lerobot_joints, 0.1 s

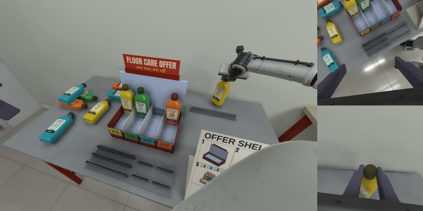R joints 94 86 -105 88 46 -56 71, 500 -714 207, 45 -58 -68, -79 -61 0, 32. L joints 113 38 -77 89 112 -102 -9, 470 139 438, 10 -24 -97, -92 -38 0, 128. Torso joints 399. Base. Head -30 43. Camera 142 -43 593, 63 -36 -68, -50 -87 0
{"right_j1.pos": 94.4, "right_j2.pos": 86.5, "right_j3.pos": -105.4, "right_j4.pos": 87.5, "right_j5.pos": 45.7, "right_j6.pos": -55.9, "right_j7.pos": 71.4, "right_grip.pos": 25, "left_j1.pos": 113.2, "left_j2.pos": 37.7, "left_j3.pos": -77.4, "left_j4.pos": 88.6, "left_j5.pos": 112.1, "left_j6.pos": -101.5, "left_j7.pos": -9.0, "left_grip.pos": 100, "t1.pos": 399.0, "forward.pos": 0.0, "left.pos": 0.0, "turn_left.pos": 0.0, "pan.pos": -30.0, "tilt.pos": 43.1}

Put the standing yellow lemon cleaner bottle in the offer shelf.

{"right_j1.pos": 97.5, "right_j2.pos": 90.8, "right_j3.pos": -101.2, "right_j4.pos": 91.1, "right_j5.pos": 50.1, "right_j6.pos": -56.5, "right_j7.pos": 60.0, "right_grip.pos": 0, "left_j1.pos": 113.2, "left_j2.pos": 37.9, "left_j3.pos": -77.3, "left_j4.pos": 88.8, "left_j5.pos": 112.1, "left_j6.pos": -101.5, "left_j7.pos": -9.0, "left_grip.pos": 100, "t1.pos": 399.3, "forward.pos": 0.0, "left.pos": 0.1, "turn_left.pos": 0.0, "pan.pos": -30.1, "tilt.pos": 43.1}
